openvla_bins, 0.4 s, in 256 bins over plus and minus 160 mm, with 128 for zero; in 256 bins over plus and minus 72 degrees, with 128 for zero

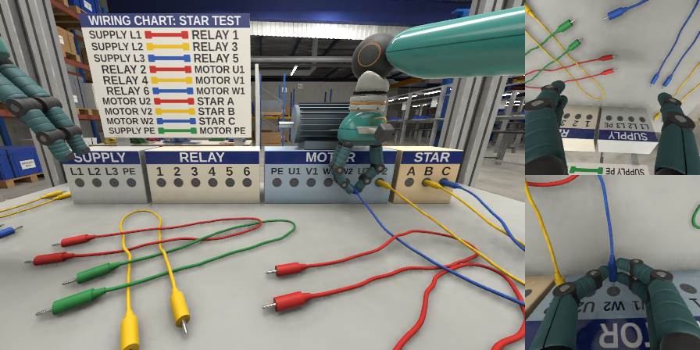R 194 21 399, 0 95 32, -100 0 -1, 7, tips 0 -12 145, 12 12 146, -12 12 146. L -309 -35 228, 0 90 44, -100 1 -1, 126, tips 0 75 145, 12 -74 147, -12 -74 147. Base. Head 0 15. Camera 184, 0 -97 -26

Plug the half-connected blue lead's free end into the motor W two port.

128 125 133 128 127 128 0 128 129 128 128 127 128 128 127 128 128 128 128 128 128 128 255 128 128 128 128 128 128 128 128 128 128 128 128 128 128
